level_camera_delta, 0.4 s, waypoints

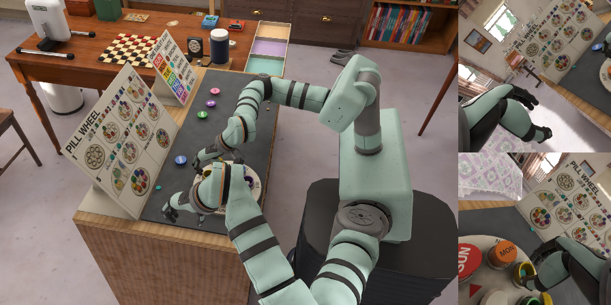R -59 824 719, -1 100 0, -100 -1 8, 30, tips 13 18 105, 18 61 105, 4 61 105. L -89 672 444, 1 100 0, 96 0 -29, 45, tips 13 -11 105, 18 -69 106, 3 -68 105. Camera 881, 1 72 70, 100 -1 0

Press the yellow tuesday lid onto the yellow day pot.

R505463512516488503500t500500500i500500500m500500500 L500500500500500500501t500501500i500500500m500500501
